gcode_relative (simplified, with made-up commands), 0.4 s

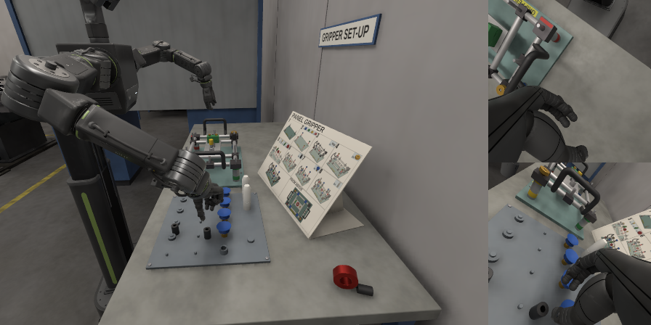R 361 -500 87, 0 2 -100, 48 88 1, 30, tips 12 18 105, 20 61 105, 5 61 105, -8 34 56, -18 33 50. L 452 346 203, 29 66 -69, 9 70 71, 32, tips 12 -17 104, 20 -61 106, 5 -62 105, -8 -34 55, -18 -33 50. Base. Camera 357 -1027 477, 19 88 -43, 98 -21 -1

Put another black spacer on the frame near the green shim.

T1 G91 G1 X-0.6 Y-2.4 Z-19.0 A0.0 B0.0 C0.0 S30.2
